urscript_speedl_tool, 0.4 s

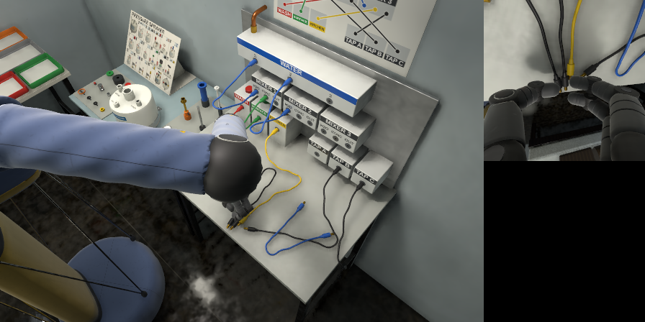R -93 1105 599, 5 96 -26, 68 -23 -70, 14, tips 0 -19 159, 15 17 160, -15 17 160. Base. Camera 1961, -5 80 60, 100 6 0

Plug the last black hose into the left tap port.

speedl(in_tool([-0.021, -0.023, 0.029, -0.12, 0.11, -0.49]), a=5)
rq_move(232)
set_thumb([0.000, 0.000, 0.000])
set_index([0.000, 0.000, 0.000])
set_middle([0.000, 0.000, 0.000])
set_base([0.000, 0.000, 0.000])
